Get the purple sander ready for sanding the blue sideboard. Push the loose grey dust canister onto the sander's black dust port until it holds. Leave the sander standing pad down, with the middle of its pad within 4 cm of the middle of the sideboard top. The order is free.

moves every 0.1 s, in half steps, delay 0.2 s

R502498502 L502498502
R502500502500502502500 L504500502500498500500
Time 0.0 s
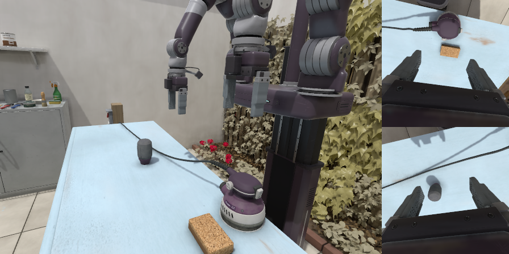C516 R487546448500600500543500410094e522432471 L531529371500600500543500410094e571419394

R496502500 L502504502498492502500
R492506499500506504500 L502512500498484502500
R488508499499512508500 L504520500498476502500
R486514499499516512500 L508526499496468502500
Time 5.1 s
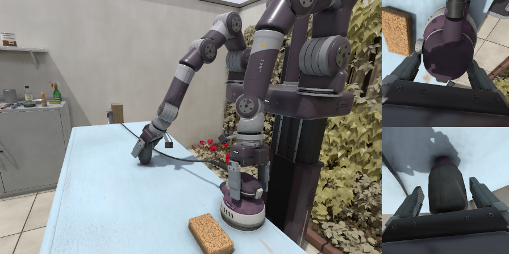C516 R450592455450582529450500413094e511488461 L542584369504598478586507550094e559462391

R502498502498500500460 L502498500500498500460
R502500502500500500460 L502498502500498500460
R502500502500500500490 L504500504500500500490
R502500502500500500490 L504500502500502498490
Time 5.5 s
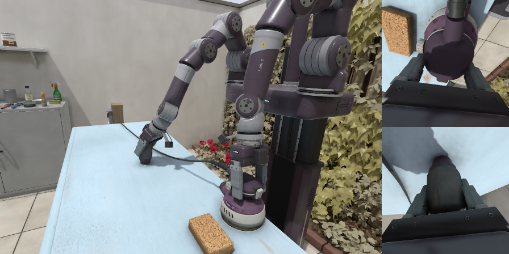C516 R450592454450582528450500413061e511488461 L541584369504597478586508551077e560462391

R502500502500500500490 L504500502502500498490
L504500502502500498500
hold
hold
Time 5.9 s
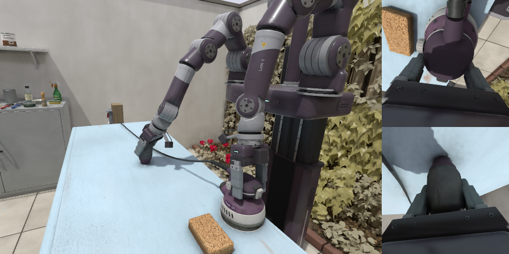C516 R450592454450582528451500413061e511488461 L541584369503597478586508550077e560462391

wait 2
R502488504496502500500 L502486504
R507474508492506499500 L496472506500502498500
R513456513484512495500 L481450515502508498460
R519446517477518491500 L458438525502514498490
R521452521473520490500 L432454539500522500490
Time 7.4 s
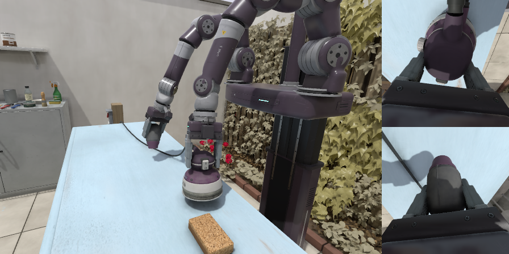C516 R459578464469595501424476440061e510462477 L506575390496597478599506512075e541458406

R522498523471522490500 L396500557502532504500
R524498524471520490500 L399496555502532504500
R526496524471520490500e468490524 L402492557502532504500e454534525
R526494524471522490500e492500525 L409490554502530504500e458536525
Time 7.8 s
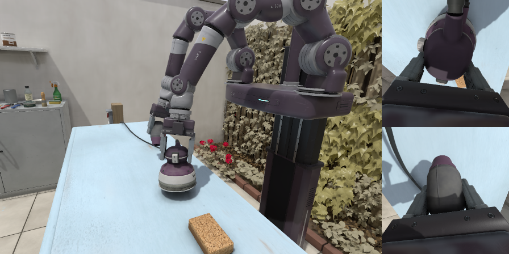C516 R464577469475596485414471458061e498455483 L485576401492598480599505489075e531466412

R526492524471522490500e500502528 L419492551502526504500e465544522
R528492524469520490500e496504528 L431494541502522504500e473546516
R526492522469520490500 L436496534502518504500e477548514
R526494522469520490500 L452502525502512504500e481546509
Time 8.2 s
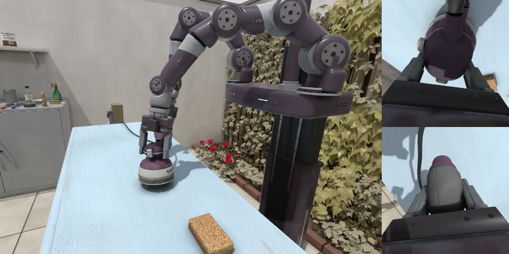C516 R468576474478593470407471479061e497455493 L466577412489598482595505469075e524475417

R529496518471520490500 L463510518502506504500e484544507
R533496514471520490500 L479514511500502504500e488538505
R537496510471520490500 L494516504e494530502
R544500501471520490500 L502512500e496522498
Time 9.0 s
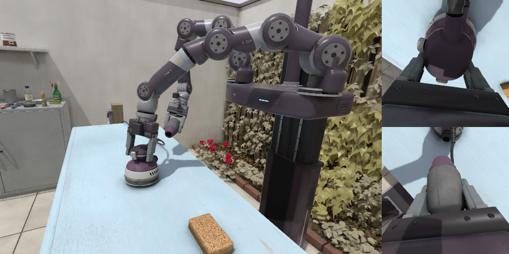C516 R483576478477576440403485518061e496465514 L456582416485598485592508462075e521487418

R524554446478516493500
R495560450482514495500
R473558456486512495500e438590468
R460544469490508497500e444564468
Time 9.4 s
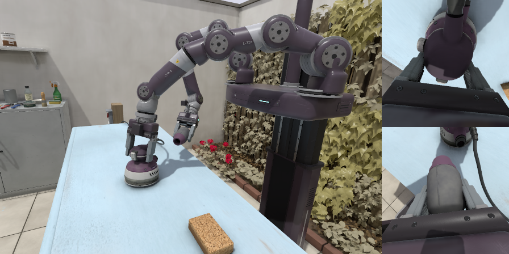C516 R491586466473566430406495532061e492483511 L456582416485598485592508462075e521487418

R453532479494504498500
R449518487
R447510493498502502500
R456506499
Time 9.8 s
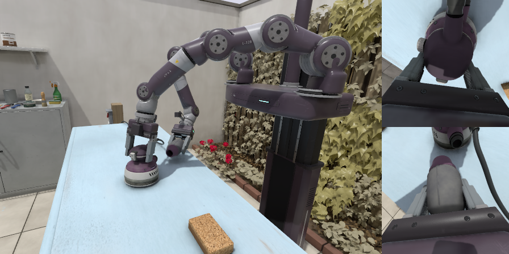C516 R482595460471562427407500537061e484492505 L456582416485598485592509462075e521487418

R464502502
R480500503
hold
hold
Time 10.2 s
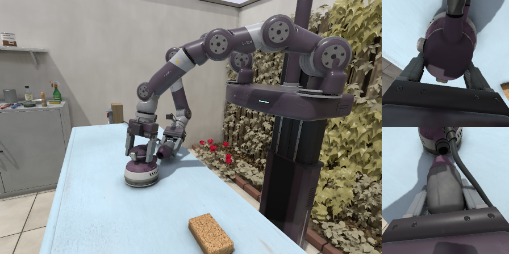C516 R474596459470561427407500538061e483492504 L456582416485598484592508463075e521487418

hold
hold
hold
hold
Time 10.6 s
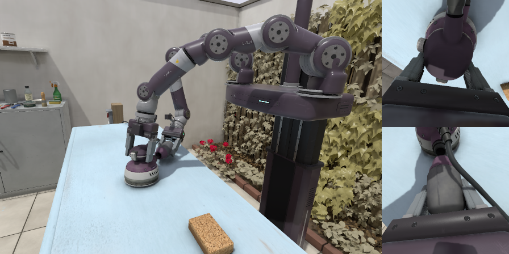C516 R473596459470562427407500538061e483492504 L456582416485598484592508463075e521487418

hold
hold
R498498494498498500500
R493500486496498500500
R491500481494498502500
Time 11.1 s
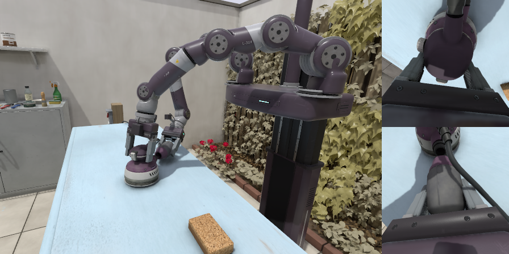C516 R473596459470561427407500537061e483493503 L455582416485598484592509462075e521487418

R493500480494498502500 L511514507
R495500480494498502500
R495498482494498502500
R495498484
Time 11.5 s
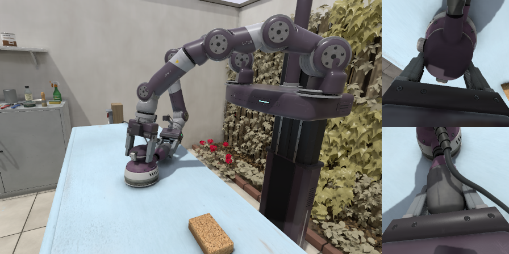C516 R471597454471558424407501537061e482495500 L455583416485598485592509462075e521487418

R495498486
R495496486
R497496486
R495498484
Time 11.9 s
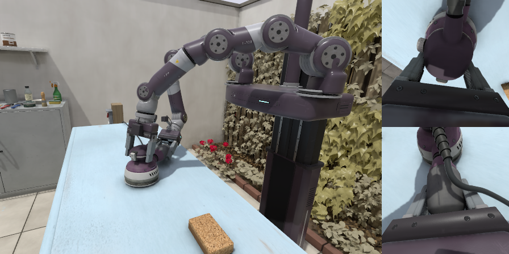C516 R470597452471557423407501536061e482495498 L455583416484598485592509462075e521487418

R495498480
R493498480
hold
hold
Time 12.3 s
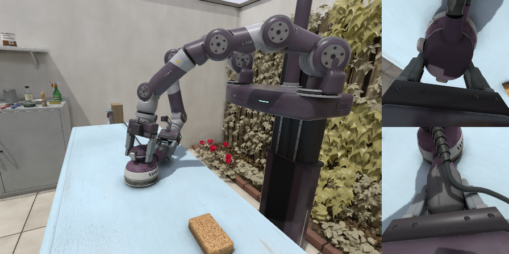C516 R470597452471557423407501536061e481495496 L455583416484597484591508460075e521487418

L513514509
R495500484
R497500490
R500500494
R502502500
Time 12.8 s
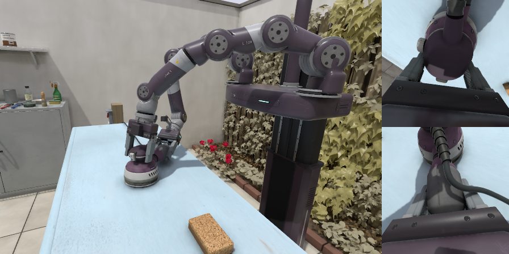C516 R470597451471557423407501536061e481495497 L455583416484597484591509461075e521487418

R504502504 L515512507
R508500503
R510498501
R508498495
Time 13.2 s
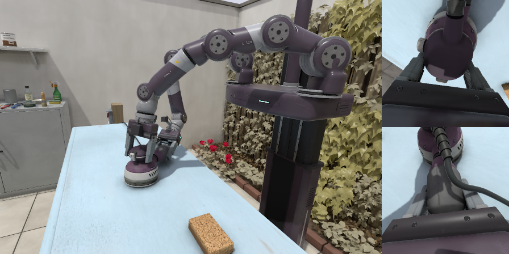C516 R470597452470556423407500536061e482496498 L455583416484598485592509462075e521487418

R503498492
R499498490
R497498488
R497498488
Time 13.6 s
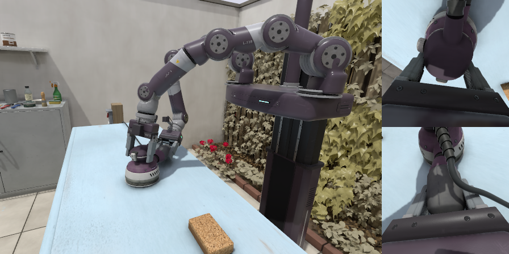C516 R471597451470556423407500537061e482496496 L456583416485598484592508462075e521487418

R497500488 L507512508
L507512508500500498500
hold
hold
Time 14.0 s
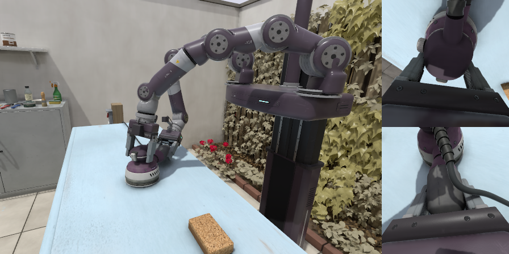C516 R471597450469557423407501538061e482496495 L456583416485598484592508462075e521487418

hold
R502500496
R504500500
R506500504
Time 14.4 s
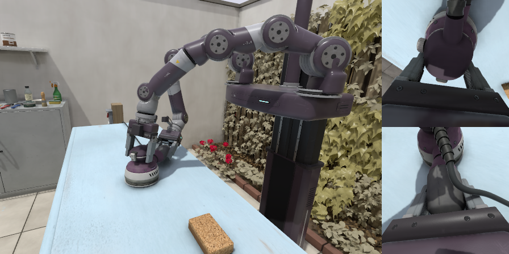C516 R470597450469557424407500538061e482495495 L456583416484598484592509461075e521487418

R507500508
R507500508
hold
L504512506
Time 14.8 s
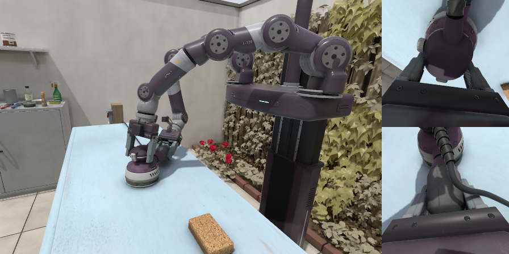C516 R471597450470556423407500537061e482496496 L456583416485598485592508462075e521487418

hold
R500500502500500500500 L500492504500500500500
hold
hold
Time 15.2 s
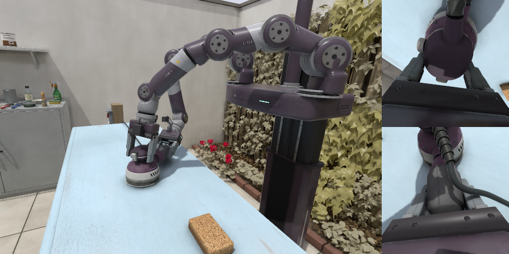C516 R471597451470556423407501537061e482496496 L456583416485598484592508462075e521487418

R504498502
hold
hold
L504492500
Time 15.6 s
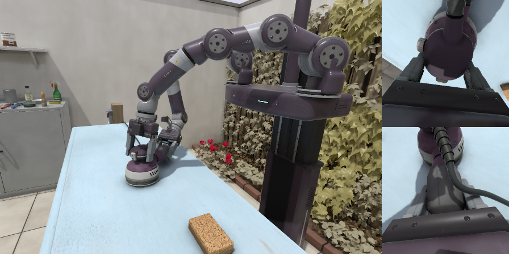C516 R470597451470556423407501537061e482495497 L456583417485598485592508462075e521486418

hold
R502500500500500500519 L502500498500500500518
hold
R502498498
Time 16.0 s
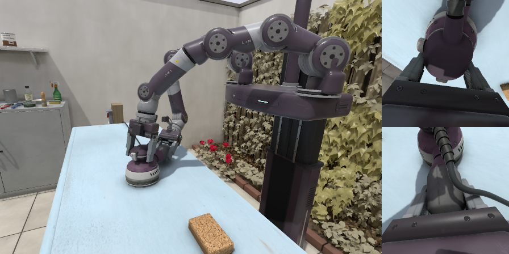C516 R471597451470556423407501537078e482496497 L456583417484598484592509462083e521486418

L506500500
R504496502
R509492509500498500500 L506502502
R513484521 L508494503500502498500
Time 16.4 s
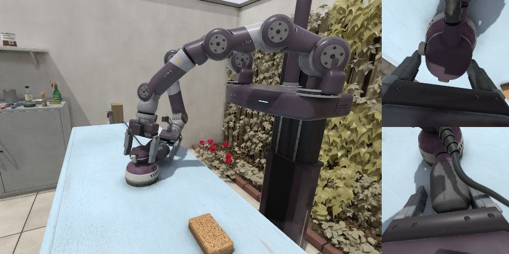C516 R471597451470556423407501537080e482495497 L456583417485598485592508462093e521487418

R519472539 L512470505
R524460555 L515444507
R528450566 L515424509
R533444572 L515416511
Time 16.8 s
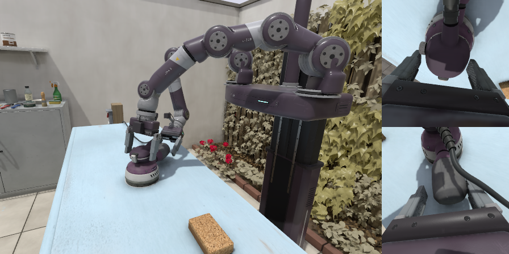C516 R474592459470556423407501536080e483490506 L457578418486598484592507461094e522481419

R530448566 L515422513
R524458555 L513434513
R514470535502498500500 L509454507
R507480520 L506472502
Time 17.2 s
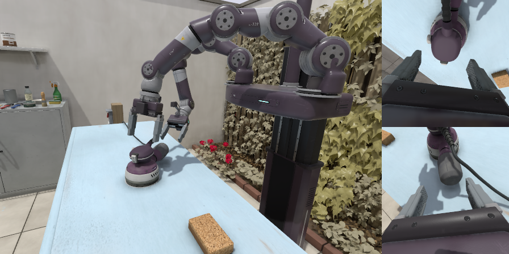C516 R480581473470556423407500537080e489480522 L460562421485598485592508461093e526468420

R505490508
hold
hold
hold
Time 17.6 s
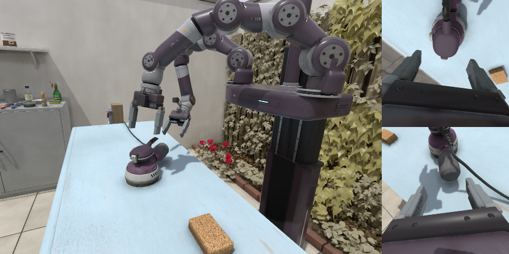C516 R480579476471557423407500536080e491477524 L460559421486598485592507461093e527466420

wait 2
L504498496
R502498496
hold
L504498498
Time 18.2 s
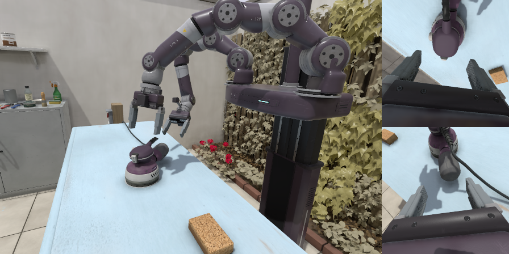C516 R480579476471557423407500536080e490477524 L460559421486598485592507461093e527466420

R504498500
hold
hold
hold
hold
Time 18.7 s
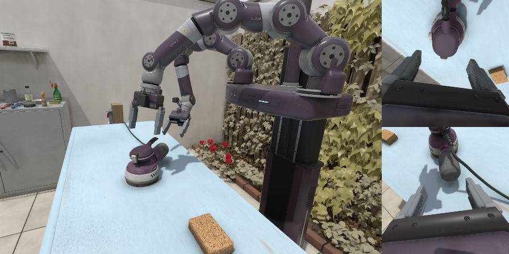C516 R480579475471557423407500536080e490477524 L460559421486598485592507461093e527466420

hold
hold
hold
hold
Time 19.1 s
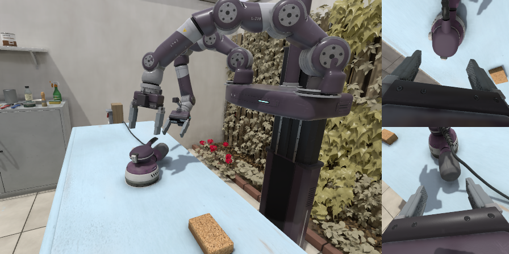C516 R480579475471557423407500536080e490477524 L460559421486598485592507461093e527466420

hold
hold
hold
hold
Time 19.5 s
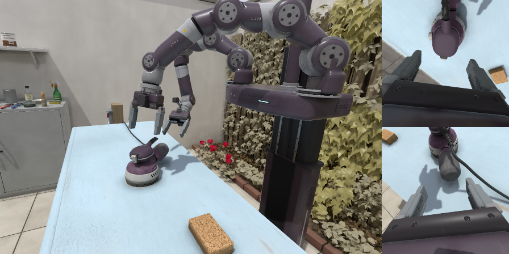C516 R480579475471557423407500536080e490477524 L460559421486598485592507461093e527466420

done
